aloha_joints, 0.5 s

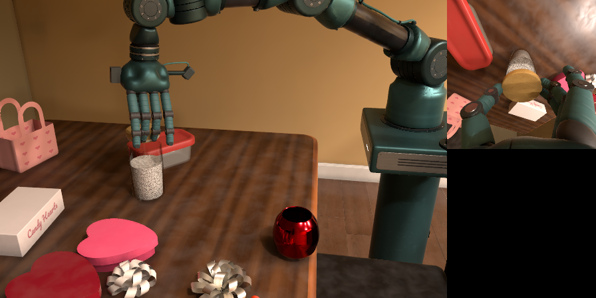R joints -36 59 40 0 75 -90, 665 465 166, 9 6 -99, -58 81 0, 66, tips 0 -43 144, 35 77 145, 12 40 146, -12 41 146, -35 78 145. Camera 316 1294 508, 19 -89 -41, -98 -20 -2
[-0.623, 1.026, 0.697, -0.008, 1.311, -1.564, 0.52, 0.000, -0.043, 0.144, 0.035, 0.077, 0.145, 0.012, 0.040, 0.146, -0.012, 0.041, 0.146, -0.035, 0.078, 0.145]

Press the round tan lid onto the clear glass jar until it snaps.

[-0.615, 1.029, 0.757, -0.044, 1.247, -1.537, 0.40, 0.000, -0.007, 0.134, 0.035, 0.078, 0.145, 0.012, 0.011, 0.140, -0.012, 0.010, 0.140, -0.035, 0.079, 0.145]
